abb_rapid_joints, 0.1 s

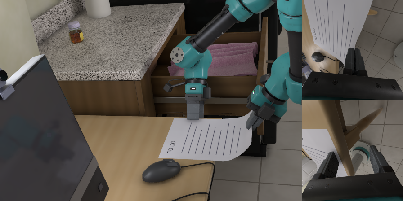R joints 6 64 67 11 56 -22, 728 -234 743, -9 50 -86, 15 -85 -51, 72. L joints -36 59 123 -111 42 62, 519 -133 804, 53 10 -84, -83 -15 -54, 2. Camera 273 873 1452, 43 -77 -47, -90 -42 -13
T_ROB_R: MoveAbsJ [6.1,64.3,66.6,11.3,55.8,-22.3], vmax, fine, tool0;
T_ROB_R: g_MoveTo 72.3;
T_ROB_L: MoveAbsJ [-36.2,58.9,123.5,-110.7,41.7,62.1], vmax, fine, tool0;
T_ROB_L: g_MoveTo 1.5;

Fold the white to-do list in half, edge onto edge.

T_ROB_R: MoveAbsJ [6.0,64.4,66.8,10.8,55.5,-22.0], vmax, fine, tool0;
T_ROB_R: g_MoveTo 72.0;
T_ROB_L: MoveAbsJ [-36.7,56.1,119.9,-92.3,33.2,43.9], vmax, fine, tool0;
T_ROB_L: g_MoveTo 0.5;
